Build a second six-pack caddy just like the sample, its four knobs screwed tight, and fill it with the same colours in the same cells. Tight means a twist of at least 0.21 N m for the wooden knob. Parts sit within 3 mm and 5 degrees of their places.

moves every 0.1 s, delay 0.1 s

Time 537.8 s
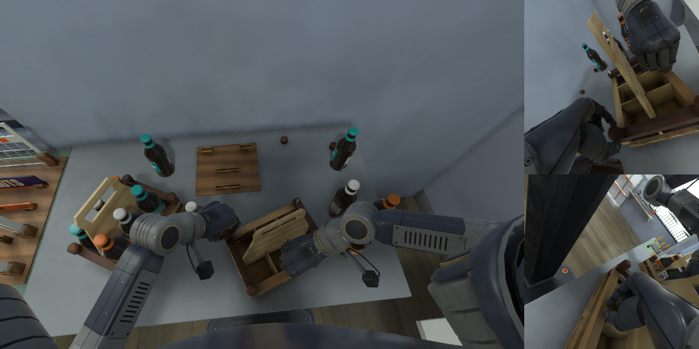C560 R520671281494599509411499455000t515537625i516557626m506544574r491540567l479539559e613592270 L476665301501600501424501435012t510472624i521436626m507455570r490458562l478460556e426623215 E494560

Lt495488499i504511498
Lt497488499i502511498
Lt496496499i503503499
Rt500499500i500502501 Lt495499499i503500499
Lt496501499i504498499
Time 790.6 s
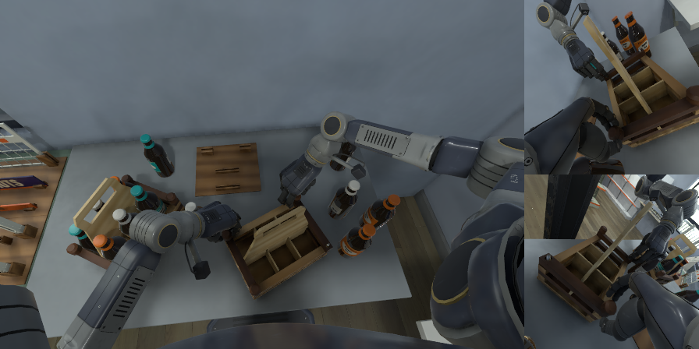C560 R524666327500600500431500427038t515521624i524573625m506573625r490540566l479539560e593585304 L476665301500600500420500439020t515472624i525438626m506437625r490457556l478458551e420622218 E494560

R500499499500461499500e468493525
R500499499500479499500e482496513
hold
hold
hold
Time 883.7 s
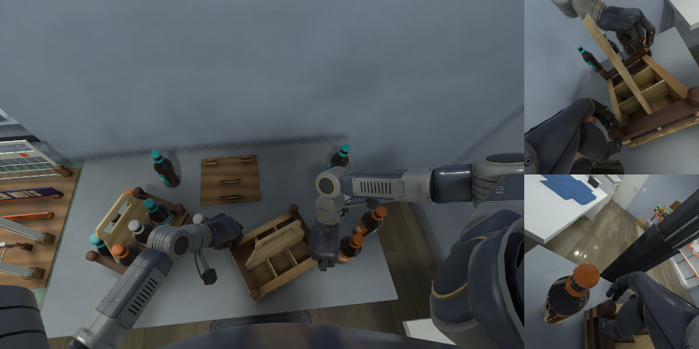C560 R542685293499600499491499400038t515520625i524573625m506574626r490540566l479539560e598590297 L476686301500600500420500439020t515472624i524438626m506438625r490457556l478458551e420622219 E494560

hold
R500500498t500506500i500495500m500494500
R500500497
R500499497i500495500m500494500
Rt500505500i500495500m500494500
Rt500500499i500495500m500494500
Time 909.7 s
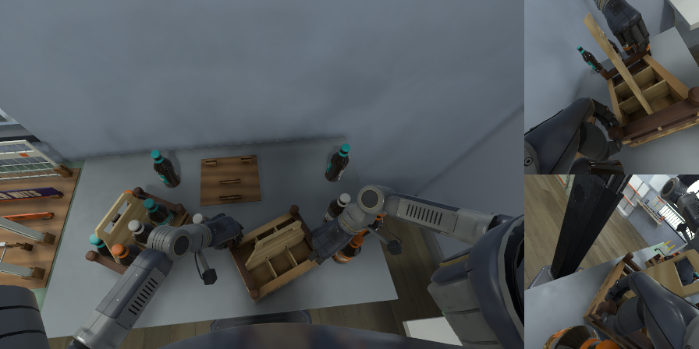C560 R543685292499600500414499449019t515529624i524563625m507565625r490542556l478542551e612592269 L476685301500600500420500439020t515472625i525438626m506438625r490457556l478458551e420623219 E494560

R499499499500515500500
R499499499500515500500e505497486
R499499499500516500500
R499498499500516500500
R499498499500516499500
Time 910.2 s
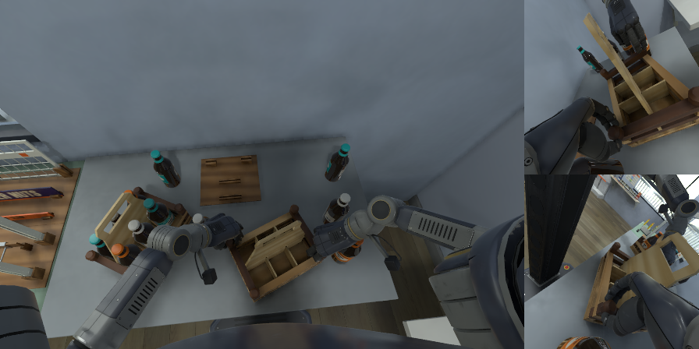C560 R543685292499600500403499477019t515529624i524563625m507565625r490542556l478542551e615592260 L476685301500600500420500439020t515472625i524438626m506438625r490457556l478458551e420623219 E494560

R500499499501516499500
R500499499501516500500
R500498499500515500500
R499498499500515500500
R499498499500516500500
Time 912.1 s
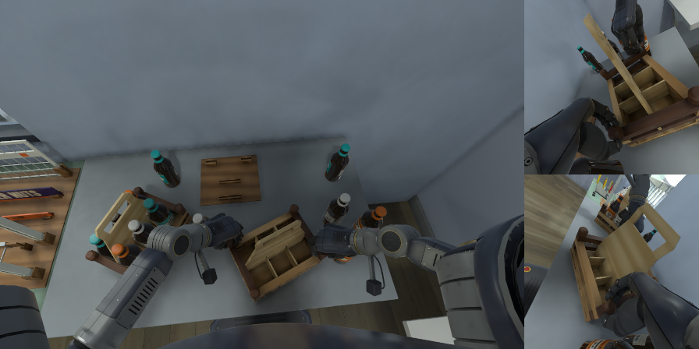C560 R543685293499600500405499532026t515526624i524566625m506568625r490541556l478542551e615591243 L476685301500600500420500439020t515472625i525438626m506438625r490457556l478458551e420623219 E494560

Rt500495500r500499503l501497503
Ri500504500r500499507l500498505
hold
R499500499500498500500l500500503
R500500499500484500500r500500502e502499517
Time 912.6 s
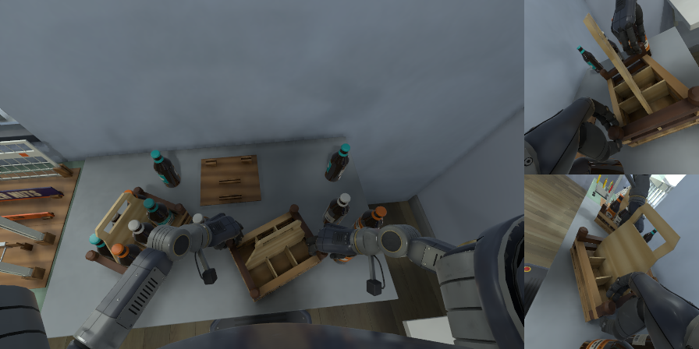C560 R543685293499600500405499532037t515521624i524573625m506573625r490540563l478539556e615591243 L476685301500600500420500439020t515472625i525438626m506438625r490457556l478458551e420623219 E494560

R500500499501468500500r500500502l501500502e502499532
R499499499501461500500e499501539
R499499499500461500500l500500502e496502541
R499500499500461500500e493502544
R499500499500461500500
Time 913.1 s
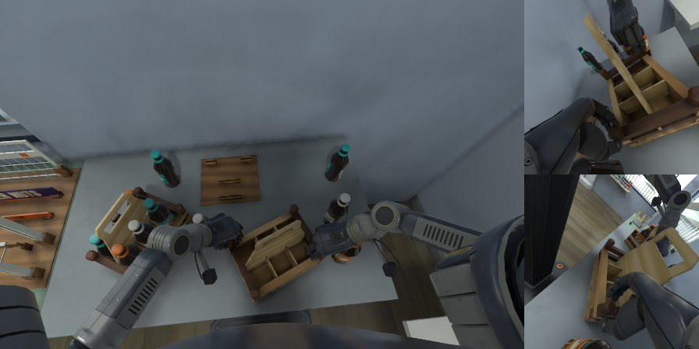C560 R543685292499600500404499471037t515521624i524573625m506573625r490540566l479539559e614591264 L476685301500600500420500439020t515472625i525438626m506438625r490457556l478458551e420623219 E494560

R500499499500461499500
R500499499500461499500
R500500500500461500500e480498544
R499501499500461500500e477497543
R499500499500461500500e475497540
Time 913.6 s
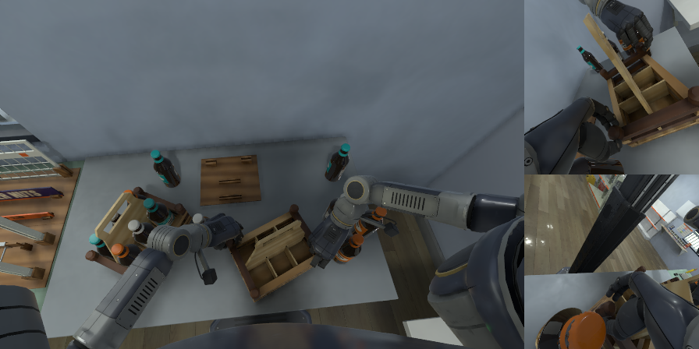C560 R543685292499600500444499417037t515521624i524573625m506573625r490540566l479539560e608591283 L476685301500600500420500439020t515472625i525438626m506438625r490457556l478458551e420623219 E494560

R499499499500464500500e475497534
R499499499500478499500
R500500499
R501500499500499500500
hold
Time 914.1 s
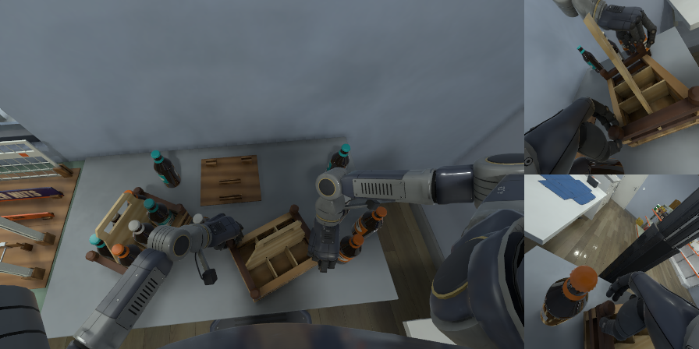C560 R543685292500600499491499400038t515521624i524573625m506573625r490540566l479539560e598590297 L476685301501600500420500439020t515472625i525438626m506438625r490457556l478458551e420622219 E494560

hold
R499500499t500504500i500497500m500496500
R498500499t500505500i500496500m500495500
Rt500505500i500496500m500495500
Rt500504500i500496500m500495500
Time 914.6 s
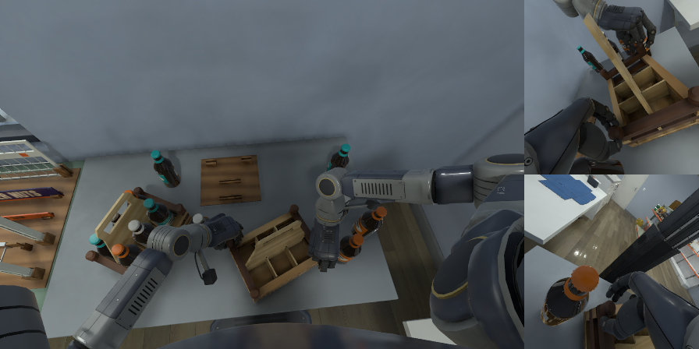C560 R543685292500600499491499400030t515524624i524570625m506569625r490540566l479539560e598590297 L476685301500600500420500439020t515472625i525438626m506438625r490457556l478458551e420622219 E494560

Rt500504500i500496500m500495500
Rt500499500i500496500m500495500
Ri500496500m500495500
Ri500496500m500495500
Ri500496500m500500499
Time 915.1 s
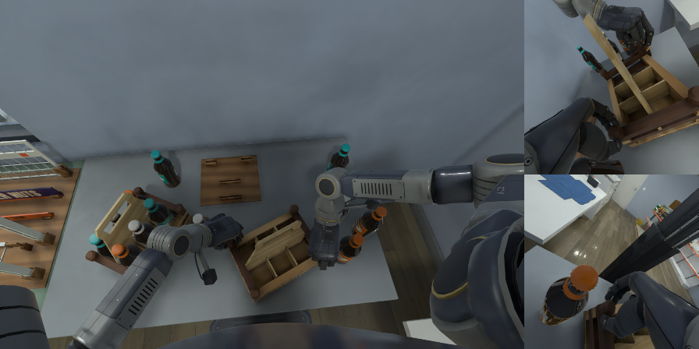C560 R542685292499600499491499400024t515524625i524564625m506563626r490540566l479539560e598590297 L476685301500600500420500439020t515472625i525438626m506438625r490457556l478458551e420622219 E494560

R500500500500501500500i500495500m500501499
R500500500501507500500t500505499i499499500m500497499
R500499500501513500500t501512497i499496498m500492498r500501498l500500498
R500499499500515500500t501513497i498496498r500500497l501500497
R500499499500516500500t501513497i499494498m499492497r500500497
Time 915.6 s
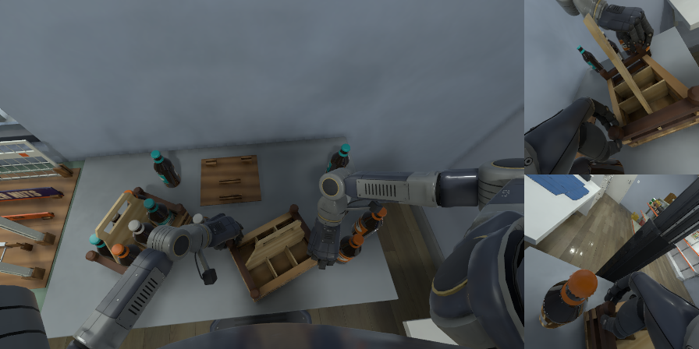C560 R543685293500600500481500402021t515526624i524562625m507562626r490540565l478539559e600590294 L476685301500600500420500439020t515472625i525438626m506438625r490457556l478458551e420622219 E494560

R500499499500516500500t501514497m499492497r500500497l501501497
R499499499500516500500r500500497
R499499499500516500500r500500497l500500498e509500487
R499499499500515500500r500500497l500500498
R499499499500515500500
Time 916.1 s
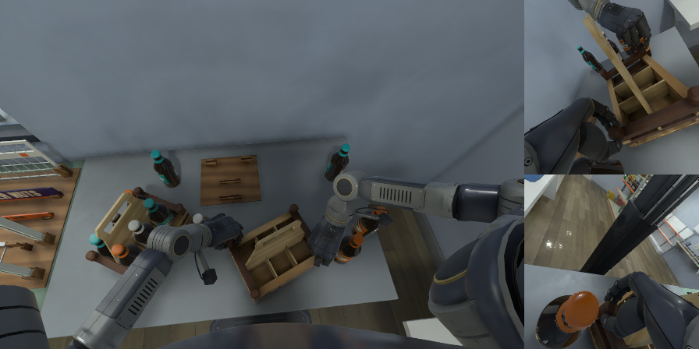C560 R542685293499600500452499412020t515527624i524561625m506562625r490540560l479540555e606591286 L476685301500600500420500439020t515472625i524438626m506438625r490457556l478458551e420622219 E494560

R499499499500516500500m500491496r500501497l500501498
R500499499500516500500
R500499499500515500500
R500499499500515500500r500501499l500501499
R500499499501516500500e507498484
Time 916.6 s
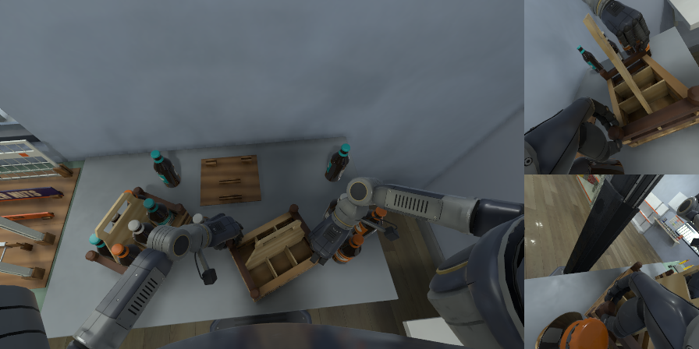C560 R542685293499600499427499432020t515527624i524561625m507562625r490541557l479540552e611592275 L476685301500600500420500439020t515472625i524438626m506438625r490457556l478458551e420622219 E494560

R500499499501516500500
R500499499500516500500r499501499l500501499
R500499498500515500500t502514496
R500499498500515500500m499490496
R500499498500516500500t502515496i499494498r500501500 Lt501488497m500501500
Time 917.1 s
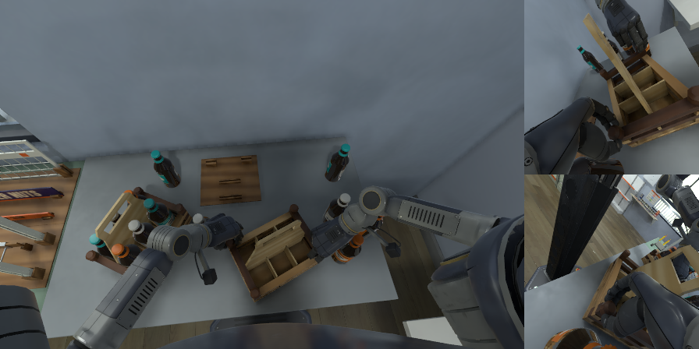C560 R542685293499600500410499456020t515527624i524561625m507562625r490542556l478542551e614592265 L476686301501600500420500439020t515472625i525438626m506438625r490457556l478458551e420623219 E494560

R500499499500516500500t502516496
R500499499500515500500t502517495i499493498m499489495
R500499499500515500500t502519495m499488495
R500499499500516500500e504497486
R500499499500516500500
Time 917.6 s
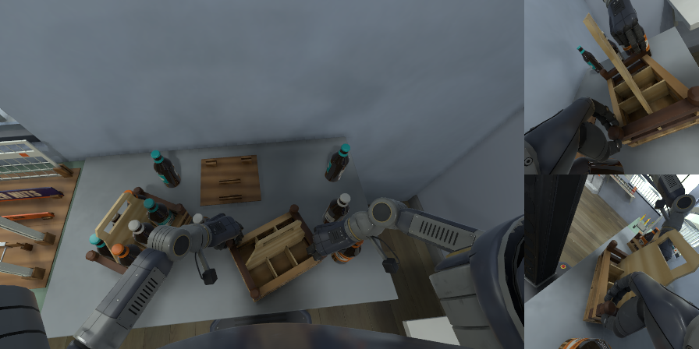C560 R542685293499600500401499485019t515527624i524561625m506562625r490543556l478542551e615592256 L476685301501600500420500439020t515472625i524438626m506437625r490457556l478458551e420623219 E494560

R500499499500516500500i498492497
R500499499500516500500
R500499498501515499500
R500498499501515499500
R500498499500516500500
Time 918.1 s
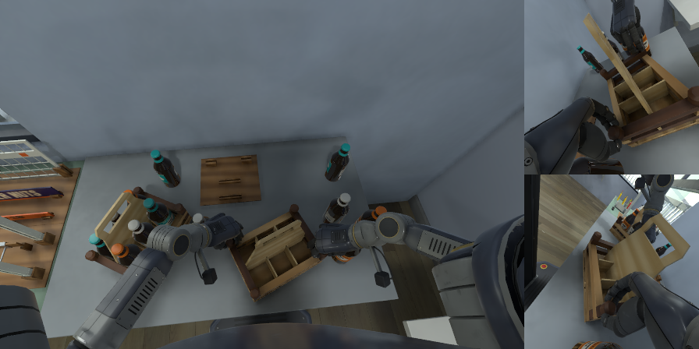C560 R542685293500600501401500515019t515528624i524561625m505562625r490543556l478542551e616591248 L476685301501600500420500439020t515472625i524437626m506437625r490457556l478458551e420623219 E494560

R500498499500515500500
R500498499500509500500 Lt502488497i498511496m500502499
Li498510496
Li498511496
Lt503486496i497512496m500503499
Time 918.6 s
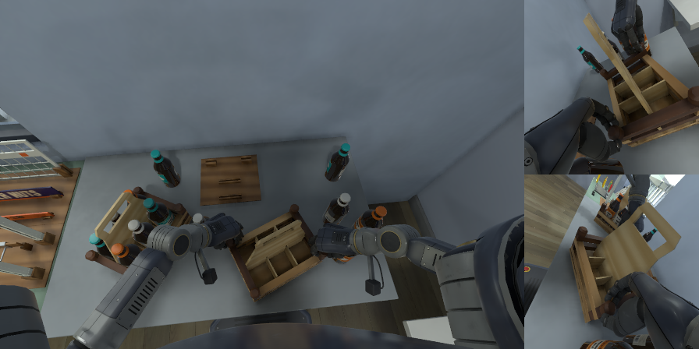C560 R542685293500600500405499532019t515528624i524561625m505562626r490543556l478542551e615591244 L476685301500600500420500439020t515472625i525437625m506437625r490457556l478458551e420623219 E494560

Rt501514496i499494498m500490496 Lt502489497i498510497m500502500
Rt500505499i500498500m500497499
Rt500499500i500501500m500501500
Rt500498500i500502500m500502500
R499499498t500497500i500503500m500503500
Rt500496500i500504500m500504500
Rt500493500i500509500m500509500r500498503l500498503
Rt500496500m500508499r500497504l500499503
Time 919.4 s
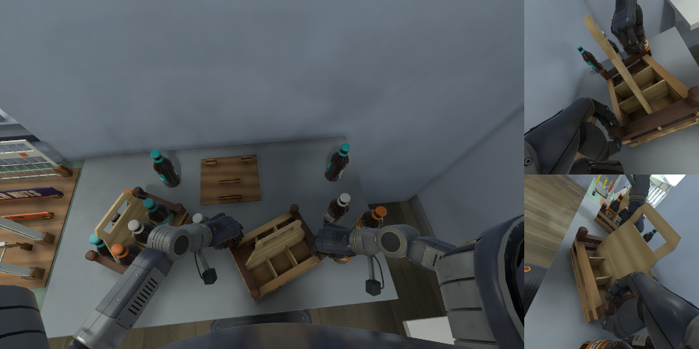C560 R542685293500600500405500532029t515523624i524566626m505567626r490543556l478542551e615591244 L476685301500600500420500439020t515472624i525437626m506437625r490457556l478458551e420623219 E494560

Rm501505499r500499505l501498506
Rr500499503l501499503
R500500499500497500500r500500502l501498503
R500500499500483500500r500500502l501499503e501499517
R500500500500469500500r500500502
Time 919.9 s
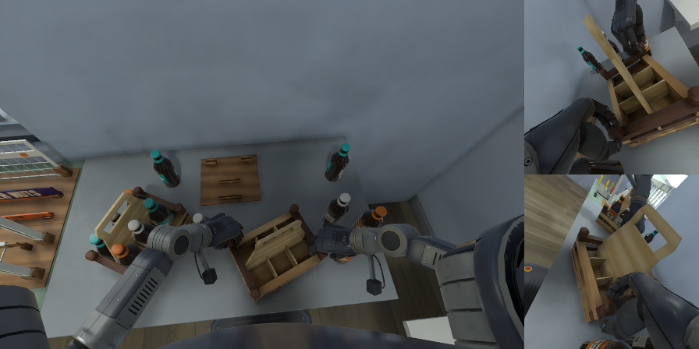C560 R543685293500600500402500521038t515520624i524573626m506574625r490541562l479539557e616591247 L476685301500600500420500439020t515472624i525437626m506437625r490457556l478458551e420623219 E494560

R499499500500462500500r500500502l500500502
R499499500500461500500r500500502
R499500499500461500500r500500502
R499500499500460500500
R499499499500460500500e487499546
